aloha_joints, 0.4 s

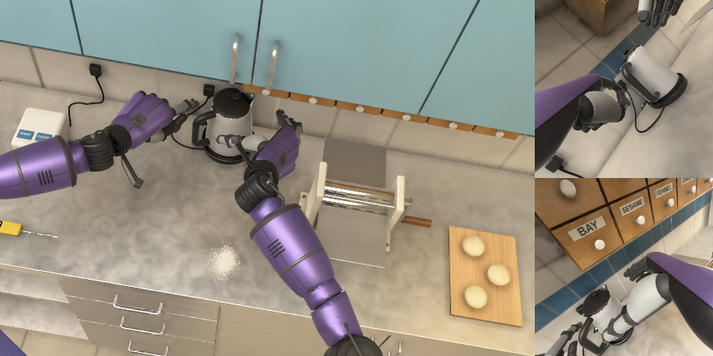R joints 85 54 -75 97 35 -57 128, 1036 -416 1146, 66 51 -55, 61 -80 -1, 168, tips 26 -19 216, 37 180 219, 7 183 219, -22 184 213, -49 181 180. L joints 89 3 -93 58 27 -32 56, 1098 -142 994, 54 -13 -83, -70 49 -52, 0, tips 57 -137 165, 50 -192 212, 9 -71 112, -17 -66 103, -38 -65 96. Torso joints 431. Camera -3 -451 2565, 53 -2 -85, 14 -98 11
[1.549, 0.057, -1.626, 1.008, 0.479, -0.565, 0.976, 0.00, 0.057, -0.137, 0.165, 0.050, -0.192, 0.212, 0.009, -0.071, 0.112, -0.017, -0.066, 0.103, -0.038, -0.065, 0.096, 1.486, 0.941, -1.308, 1.696, 0.608, -1.000, 2.232, 1.00, 0.026, -0.019, 0.216, 0.037, 0.180, 0.219, 0.007, 0.183, 0.219, -0.022, 0.184, 0.213, -0.049, 0.181, 0.180, 0.431]

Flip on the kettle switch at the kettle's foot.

[1.634, 0.165, -1.648, 1.111, 0.659, -0.576, 0.871, 0.00, 0.057, -0.137, 0.165, 0.050, -0.193, 0.212, 0.009, -0.070, 0.111, -0.018, -0.066, 0.103, -0.038, -0.066, 0.096, 1.486, 0.941, -1.308, 1.699, 0.605, -1.004, 2.235, 1.00, 0.026, -0.019, 0.216, 0.037, 0.182, 0.219, 0.007, 0.183, 0.220, -0.022, 0.184, 0.213, -0.050, 0.181, 0.179, 0.431]
